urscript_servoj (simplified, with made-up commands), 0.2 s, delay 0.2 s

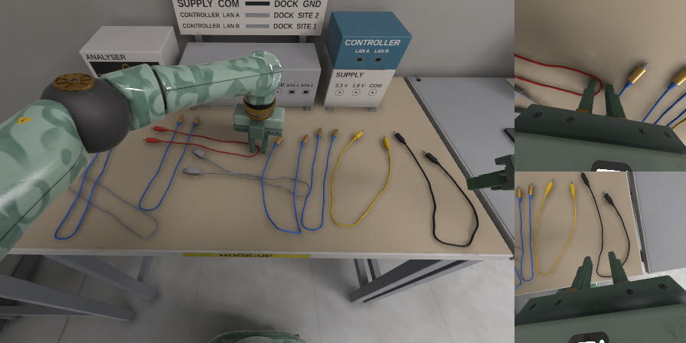R joints 73 100 -68 138 98 -79 64, 379 -398 131, 40 1 -92, 0 -100 -1, 30. L joints 91 -1 -99 53 117 -95 75, 569 -3 12, 0 1 -100, -14 -99 -1, 20. Torso joints 305. Base. Head 0 54. Camera 153 0 471, 59 0 -80, 0 -100 0
right: servoj([1.2754, 1.7491, -1.1794, 2.4009, 1.7110, -1.3749, 1.1246])
right: rq_move(185)
left: servoj([1.5868, -0.0155, -1.7246, 0.9268, 2.0454, -1.6517, 1.3123])
left: rq_move(209)
set_torso([0.305])
set_base([0.000, 0.000, 0.0000])
set_head([0.0000, 0.9338])

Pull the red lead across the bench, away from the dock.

left: servoj([1.5876, -0.0130, -1.7243, 0.9295, 2.0467, -1.6530, 1.3128])
left: rq_move(255)
set_base([0.000, 0.000, 0.0001])
set_head([0.0000, 0.9317])
